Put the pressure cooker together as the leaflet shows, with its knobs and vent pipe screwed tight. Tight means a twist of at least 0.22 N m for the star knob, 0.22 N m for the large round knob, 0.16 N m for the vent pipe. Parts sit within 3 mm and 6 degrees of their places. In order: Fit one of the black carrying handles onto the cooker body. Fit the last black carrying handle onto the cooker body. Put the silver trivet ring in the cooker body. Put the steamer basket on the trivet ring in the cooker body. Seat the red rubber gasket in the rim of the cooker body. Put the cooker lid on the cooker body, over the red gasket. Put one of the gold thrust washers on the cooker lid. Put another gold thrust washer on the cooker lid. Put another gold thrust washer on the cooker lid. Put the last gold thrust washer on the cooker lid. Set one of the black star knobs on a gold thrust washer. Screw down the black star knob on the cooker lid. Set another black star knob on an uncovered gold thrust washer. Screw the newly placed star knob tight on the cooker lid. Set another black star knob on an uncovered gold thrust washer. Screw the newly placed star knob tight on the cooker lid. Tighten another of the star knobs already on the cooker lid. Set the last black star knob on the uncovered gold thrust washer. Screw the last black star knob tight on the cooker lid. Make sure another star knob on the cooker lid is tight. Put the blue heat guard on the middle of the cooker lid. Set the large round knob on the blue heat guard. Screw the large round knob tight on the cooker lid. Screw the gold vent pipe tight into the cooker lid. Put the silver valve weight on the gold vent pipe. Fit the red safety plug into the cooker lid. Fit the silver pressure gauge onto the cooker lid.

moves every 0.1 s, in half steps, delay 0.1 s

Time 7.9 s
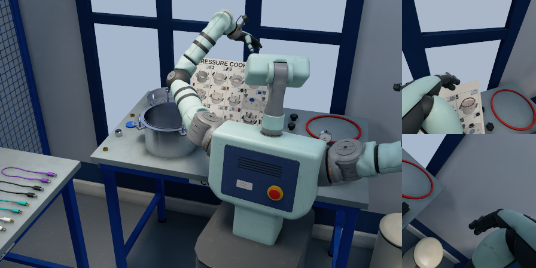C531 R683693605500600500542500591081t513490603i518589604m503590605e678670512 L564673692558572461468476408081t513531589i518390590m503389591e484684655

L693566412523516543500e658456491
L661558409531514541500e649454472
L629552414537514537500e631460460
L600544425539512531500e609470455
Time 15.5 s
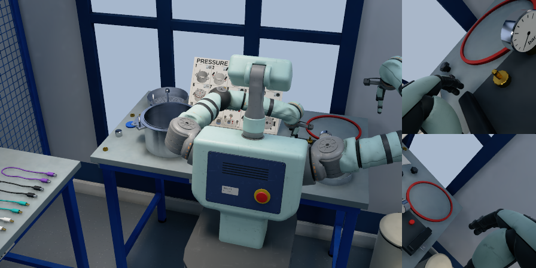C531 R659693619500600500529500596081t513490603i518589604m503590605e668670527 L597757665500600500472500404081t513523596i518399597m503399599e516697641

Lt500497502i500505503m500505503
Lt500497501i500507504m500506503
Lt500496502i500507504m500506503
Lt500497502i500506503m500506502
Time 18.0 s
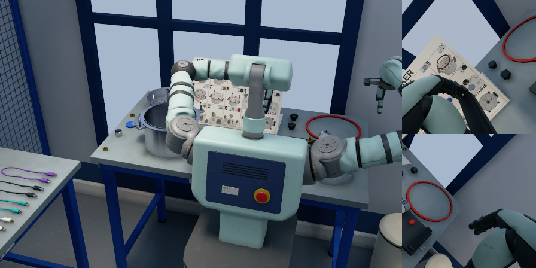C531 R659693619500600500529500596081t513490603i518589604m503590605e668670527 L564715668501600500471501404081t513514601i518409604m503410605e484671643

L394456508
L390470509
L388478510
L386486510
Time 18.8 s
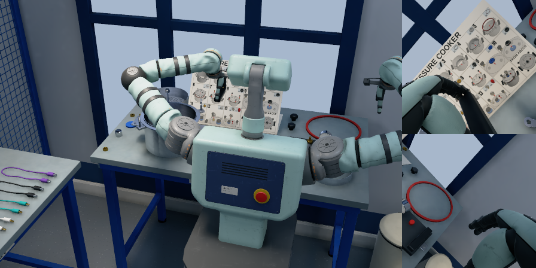C531 R659693619500600500529500596081t513490603i518589604m503590605e668670527 L516706673501600501472501404081t513514601i518409604m503410605e441670628

L388500510
L388502510t498491502i499513504m501507501
L388502510
L388504508
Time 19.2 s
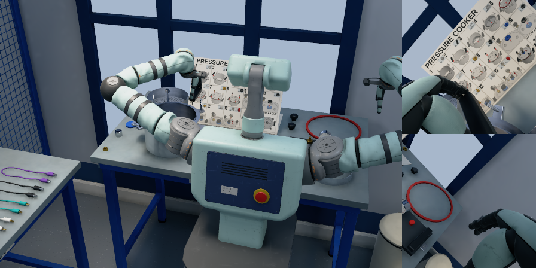C531 R659693619500600500529500596081t513490603i518589604m503590605e668670527 L492707675501600501472501404081t513514601i518409604m504410605e425672612

L390508507
L390510509
L390510509
L390510509
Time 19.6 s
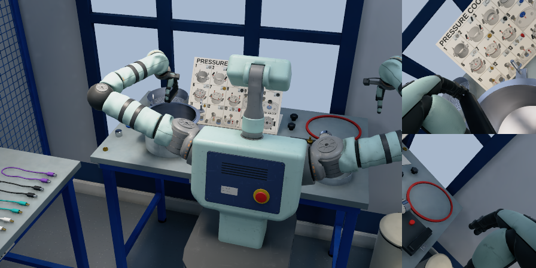C531 R659693619500600500529500596081t513490603i518589604m503590605e668670527 L467709677501600500472501404081t512515601i518409604m504411605e418672596

L390512509
L392516509e493504477
L398526507e494508485
L418550505t500492502
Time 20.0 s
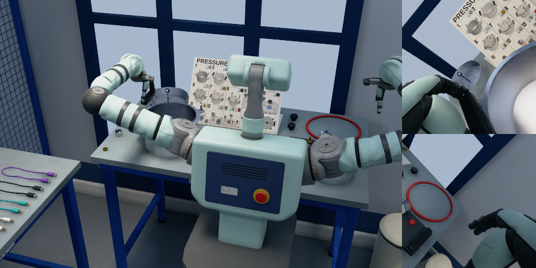C531 R659693619500600500529500596081t513490603i518589604m503590605e668670527 L443713680501600500472501404081t512515601i518409604m504411605e415671588

L440570503
L469562501
L491542498
L501520496
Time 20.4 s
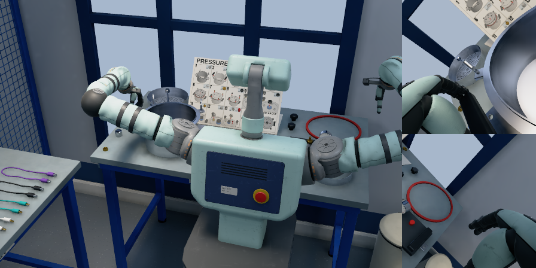C531 R659693619500600500529500596081t513490603i518589604m503590605e668670527 L432727681501600500472501404081t513515601i518410604m504411605e415672587

hold
hold
L499496498
hold
L501502498
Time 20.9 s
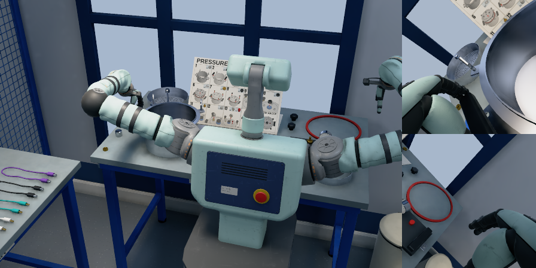C531 R659693619500600500529500596081t513490603i518589604m503590605e668670527 L432729681501600501472501404081t513515601i518410604m504411605e415672587

L501506498500498500500
L502506499
L502506499
L501508498
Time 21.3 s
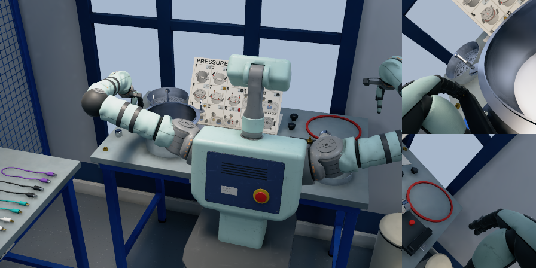C531 R659693619500600500529500596081t513490603i518589604m503590605e668670527 L432730681501600500473501404081t513515601i518410604m504411605e415673588

L499508498
L499508498
L501506498
L501506498
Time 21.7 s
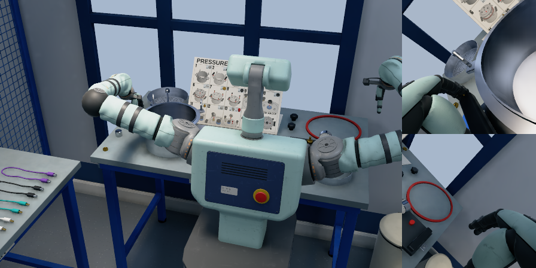C531 R659693619500600500529500596081t513490603i518589604m503590605e668670527 L432733681501600500473501404081t513515601i518410604m504411605e415673588

L500508500
L499508498
L499508498
L499510498
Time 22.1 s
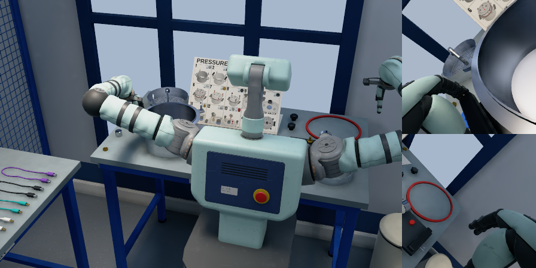C531 R659693619500600500529500596081t513490603i518589604m503590605e668670527 L432735681501600501473501404081t513515601i518410604m504411606e415673589

L499506498
L499502498
hold
hold
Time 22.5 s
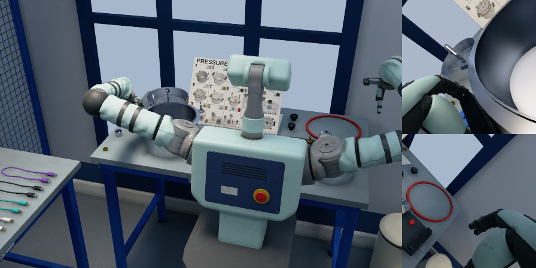C531 R659693619500600500529500596081t513490603i518589604m503590605e668670527 L432737681501600501473501404081t513515601i518410604m504411606e415673589

hold
L499506498t499490502i499513503m500507501
L499512498t499488503i499515504m500508501
L499516498
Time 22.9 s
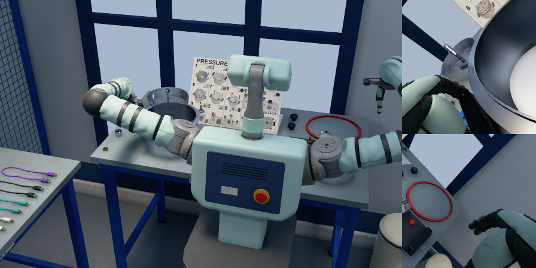C531 R659693619500600500529500596081t513490603i518589604m503590605e668670527 L432737681501600501473501404081t513515601i518410604m504411605e415673589

L499520498498500501500
L498520499
Lt501483504i500514504m500506501
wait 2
L498506499
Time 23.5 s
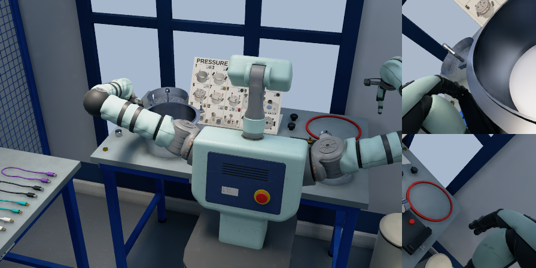C531 R659693619500600500529500596081t513490603i518589604m503590605e668670527 L433738681500600501473501404081t512515601i517409603m503411605e415673590

L498494499
L498494501
L499496498
hold
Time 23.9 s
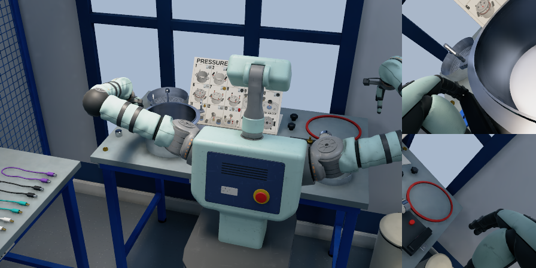C531 R659693619500600500529500596081t513490603i518589604m503590605e668670527 L432737681500600500473500404081t513515601i518410604m504411606e415673589

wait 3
L501496498
Lt499483503i499513503
hold
hold
L502496499
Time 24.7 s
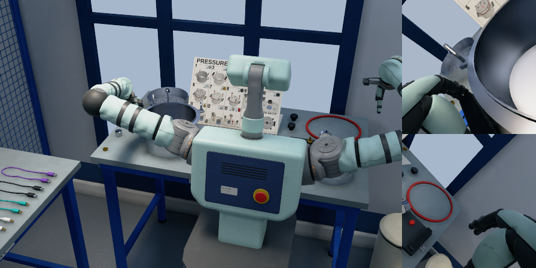C531 R659693619500600500529500596081t513490603i518589604m503590605e668670527 L432737681500600500473500404081t513514601i518409604m503410606e415673589

hold
Lt499492502i500507502m500504500
L502494499t500501500i500501500m500501500
Li500499500m500499500
Lt500501499i500498499m500498499
Lt500501499i500498499m500497499
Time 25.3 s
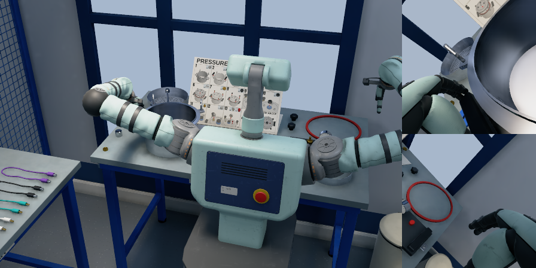C531 R659693619500600500529500596081t513490603i518589604m503590605e668670527 L432737681500600500473500404081t513517601i518408603m503409605e415673589

Lt500502498i500498498m500497498
Lt504507495i500490493m500491494
Lt498505497i500488491
Lt499502498i500493494
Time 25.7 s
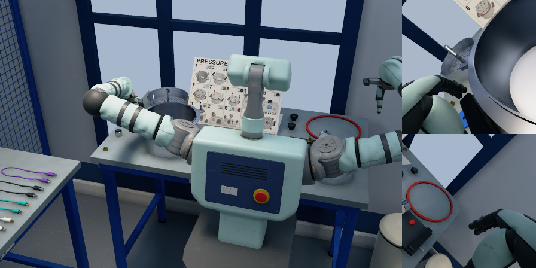C531 R659693619500600500529500596081t513490603i518589604m503590605e668670527 L433737681500600500473500404081t515521598i517403600m503403601e415673589

Li500498499
Rt500497499i500504498m500502499 Li500501501
Rt500490495i500512494m500508496
Rt498484491i500518489m500514492
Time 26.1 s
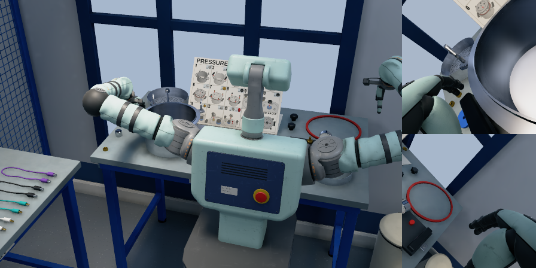C531 R659693619500600500529500596081t513488603i518590604m503591605e668670527 L433737681500600500473500404081t513522596i517399597m503399599e415673589

Rt498484488i500517488m500516489
Rt500489490i500513489m500512490
Ri500508492m500508493
Rt502497497i500503496
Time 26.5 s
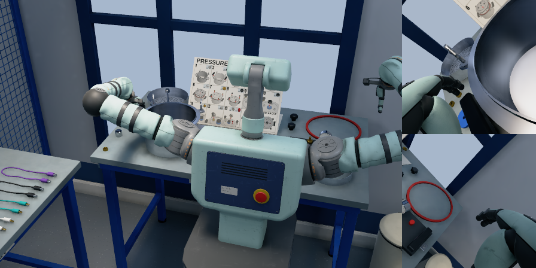C531 R659693619500600500529500596081t512471591i518608592m503608593e668670527 L433737681500600500473500404081t513522596i517400597m503399599e415673589

hold
R499500498t500502503i500495504m500496503 L501492498
R499510504t500504503i500498502m500499501 L501478498
R500526513t500512508i500492505m500495502 L501458498
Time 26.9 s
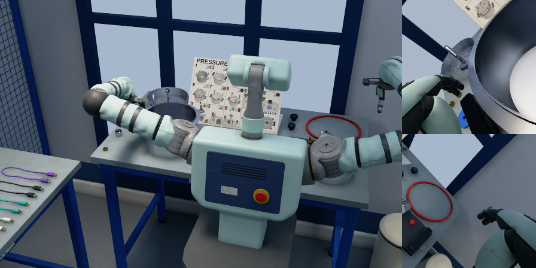C531 R659693619500600500529500596081t513470591i518608591m503609592e668670527 L433736681500600500473500404081t513522597i517400597m503399599e415673589

R499550525t500503502i500498502m500498502 L506430498
R499568538t500507504i500493504m500496502 L517412495
R498578544t500496498i500501500m500500502 L545410491
R497582547t500502501i500496502m500498501 L569416486
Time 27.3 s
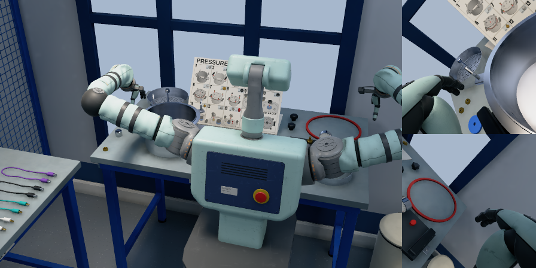C531 R658706626500600500529500596081t513478596i518602595m503605594e668670531 L436721680500600500473500404081t513522597i517400597m503399599e415672587

R496584545t500513506i500490504m500494502 L580422483500502500500
R496584543t500497499i500502499m500501500 L584428482
R497584540 L589432482
R497584540t500491495m500503499 L592438481
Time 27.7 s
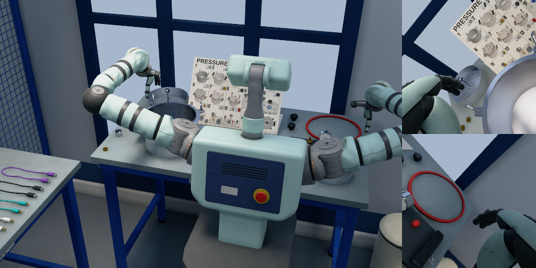C531 R657725637500600499529501596081t513480597i518600597m503604596e670673541 L454704677500600500473500404081t513522597i517400597m503399599e416670588

R497582540i500503498e500526556 L594446481500502500500
R497574538e497520553 L591456482
R498552528502498499500e497520540 L569470486
R498528515 L543484490
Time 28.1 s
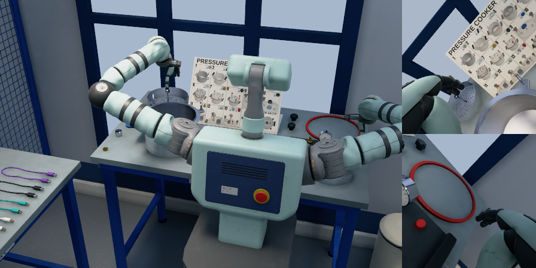C531 R657742646500600499528501596081t513474594i518605594m503605595e670678553 L473694674499600500472500404081t513522597i517400597m503399599e419671597

R497512505 L521492492
hold
hold
hold
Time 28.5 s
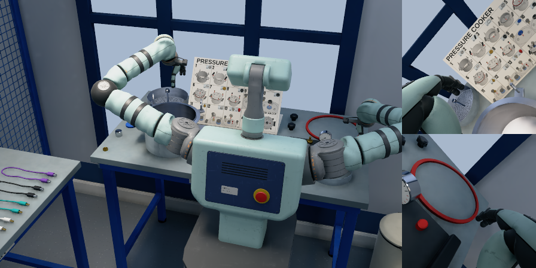C531 R657745647500600500528500596081t513474594i518605594m503605595e670681555 L478693673500600500472500404081t513522597i517400597m503399599e420671601

hold
R499500498
R499512498
R499526498
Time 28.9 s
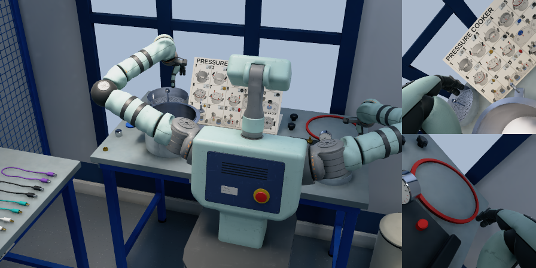C531 R657746647500600500528500596081t513474594i518605594m503605595e670681555 L478693673500600500472500404081t513522597i517400597m503399599e420671601

R499538498
R499544498500502500500
R499536498
R499522498t500503502i500498502m500498502
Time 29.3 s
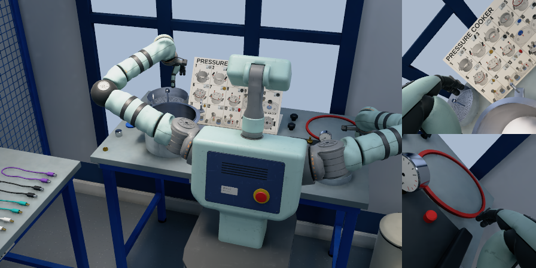C531 R657755647500600500529500596081t513474594i518605594m503605595e670684557 L478693673500600500472500404081t513522597i517400597m503399599e420671601

R499510498t500505504i500495504m500495504
Ri500495504
Ri500494504m500495504
R499498498i500494504m500495504
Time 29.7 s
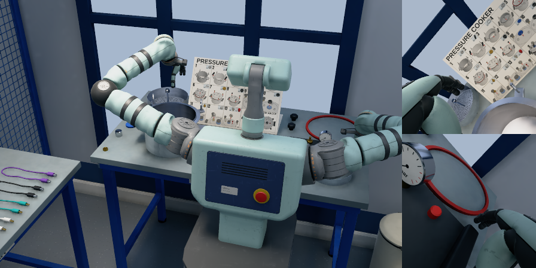C531 R657757647500600500529500596081t513478597i518601597m503601599e670686558 L477693673500600500472500404081t513522597i517400597m503399599e420671601

Rt500502501i500494504m500494504
Rt500502501i500494503m500494503
Rt500504502i500493504m500493503
Rt500504502i500494503m500494502
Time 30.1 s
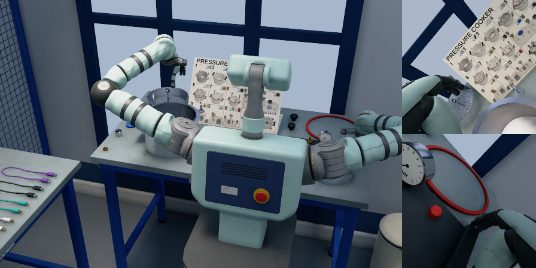C531 R657758647500600500529500596081t513481599i518593602m503594603e670686558 L478693673500600500472500404081t513522597i517400597m503399599e420671601

Ri500497502m500495502
Rt500504502i500499500m500500501
Rt500503501i500495502m500499500
R501498496t500509502i500491503m500497500
Rt500513503i500488503m500494500
hold
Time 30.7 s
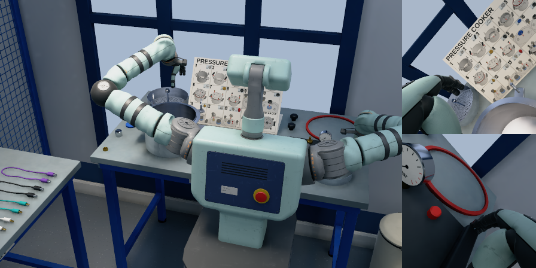C531 R657757647500600500529500596081t513485601i518591603m503590605e670686558 L477693673500600500472500404081t513522597i517400597m503399599e420671601

Ri499488504
Rt499510503m500494501
R499496498
R499484498
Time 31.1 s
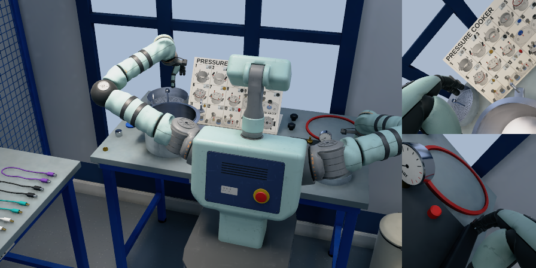C531 R657757647500600500529500596081t513486601i518592603m503590605e670686558 L477693673500600500472500404081t513522597i517400597m503399599e420671601

R497468497
R488454493
R469446488
R442450479
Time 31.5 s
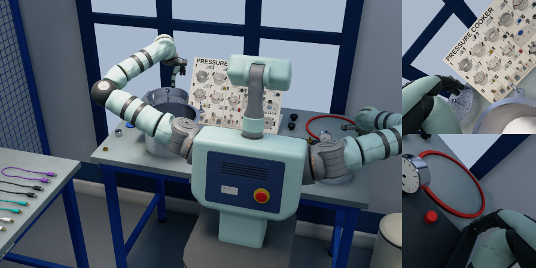C531 R656753647500600500529500596081t513485601i518591604m503590605e670683557 L478693673500600500472500404081t513522597i517400597m503399599e420671601

R417454474
R409452473 L499498498
R409448473498498501500e490474515
R408448471e486470523
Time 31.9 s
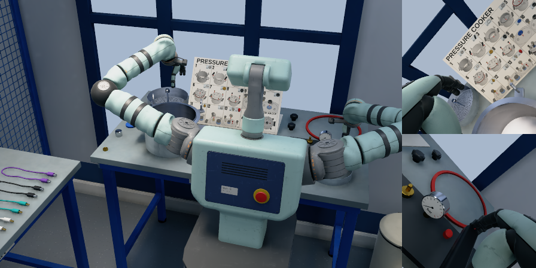C531 R640741642500600500529499596081t513485601i518591604m503590605e669679556 L478693673500600500472500404081t513522597i517400597m503399599e420671601

R406450471e484470530
R404456470
R401464468501498502500
R399470469
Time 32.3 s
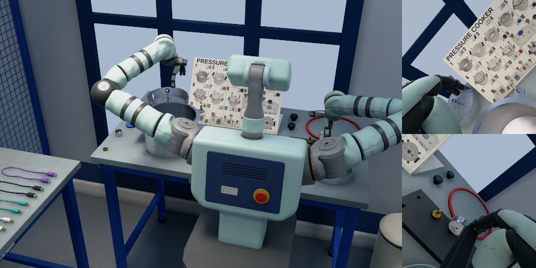C531 R620731636500600500528500596081t513485601i518591604m503590605e666672562 L477693673500600500472500404081t513522597i517400597m503399599e420671601

R399472469
R404470470
R412468471
R433472478
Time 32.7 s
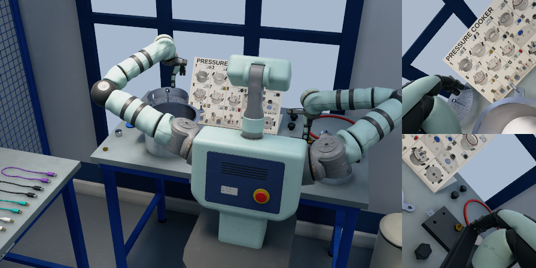C531 R598725629500600501527499596081t513485601i518591604m503590605e657665574 L477693673500600500472500404081t513522597i517400597m503399599e420671601

R458480485t499510502
R483490490
hold
hold
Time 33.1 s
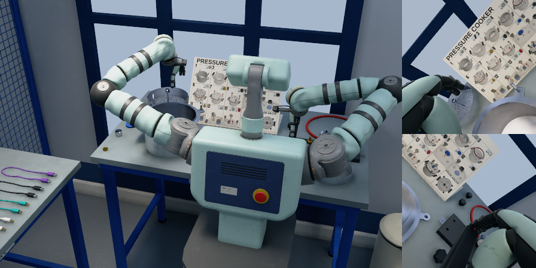C531 R587721626500600500527500596081t513486601i518591604m503590605e650660580 L477693673500600500472500404081t513522597i517400597m503399599e420671601

R501496498
B500501500
B500506500
B501515500
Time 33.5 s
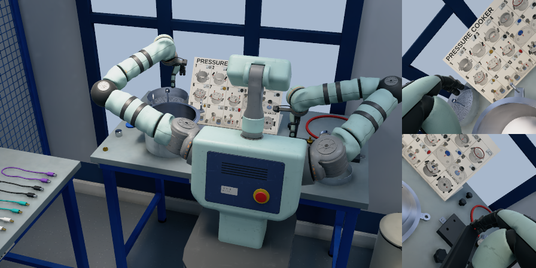C531 R587721626500600500527500596081t513486601i518591604m503590605e650660580 L477693673500600500472500404081t513522597i517400597m503399599e420671601

B503525500
B504535500
Rt498508502i500487504m501494501 B505544501
R492496500499500498500 B505552501
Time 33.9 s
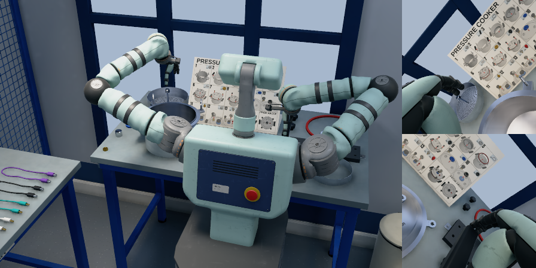C531 R579721630499600500527500596081t513486601i518591604m503590605e640660584 L469693676499600500472500404081t513522597i517400597m503399599e410671605

B506558500
B507562500
R498498499 B507565500
Rt500510502i499489503 B507566501
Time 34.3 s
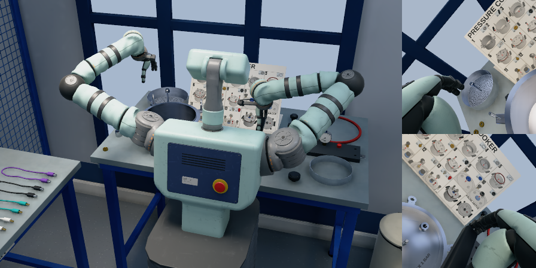C531 R554721640500600500527500596081t512484601i518590604m504589605e617659594 L444693686500600500472500404081t513522597i517400597m503399599e387671614

B507565501
B506562500
B506557500
B505551500
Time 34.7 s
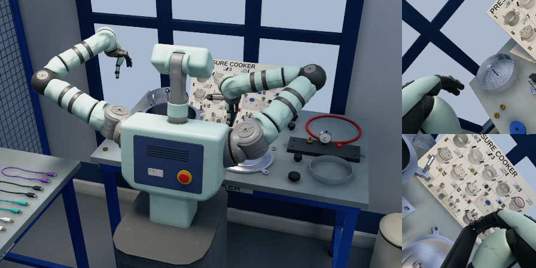C531 R527721651500600500527500596081t512485601i518590604m504589605e590660605 L417693698500600500472500404081t513522597i517400597m503399599e360671625

B504543500
B503534501
B503525501
Rt500509502 B502514500
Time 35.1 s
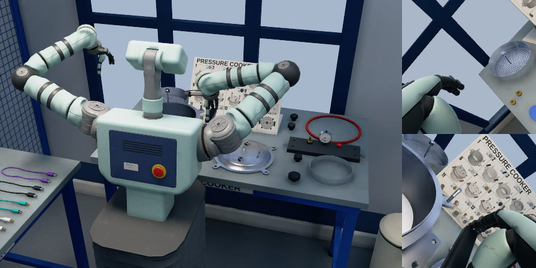C531 R509721658500600500527500596081t512485601i518590604m504589605e573660612 L398693705500600500472500404081t513522597i517400597m503399599e342671632

hold
hold
hold
hold
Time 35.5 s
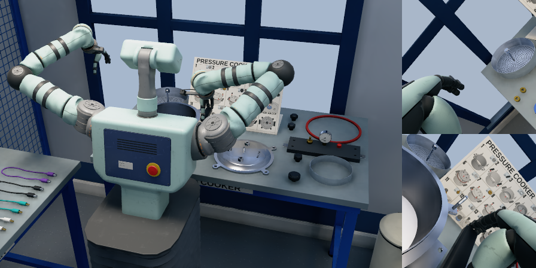C531 R506721660500600500527500596081t513485601i518590604m504589605e569660613 L396693706500600500472500404081t513522597i517400597m503399599e339671634

hold
hold
hold
hold
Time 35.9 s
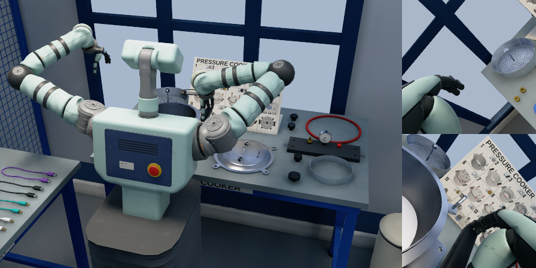C531 R506721660500600500527500596081t513485601i518590604m504589605e569660614 L395693706500600500472500404081t513522597i517400597m503399599e339671633

R501512498
R498526499
R496530501
R496528501
